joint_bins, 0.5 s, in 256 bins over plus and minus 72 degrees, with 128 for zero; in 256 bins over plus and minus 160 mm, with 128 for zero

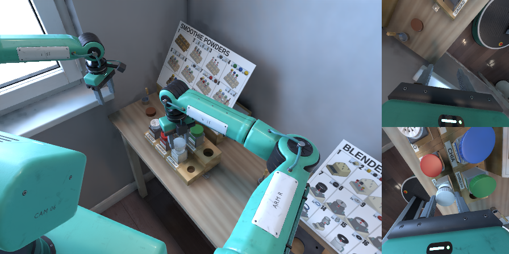R joints 85 16 -88 92 -92 97 -151, 553 1 932, -8 -9 -99, 74 -67 0, 47. L joints 117 49 -124 96 -73 76 130, 615 329 991, 0 0 -100, -100 -1 0, 62. Torso joints 608. Base. Camera 64 -219 1624, 62 22 -75, 36 -93 2

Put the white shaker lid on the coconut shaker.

128 128 128 128 128 128 128 103 128 128 128 128 128 128 128 143 128 128 128 128
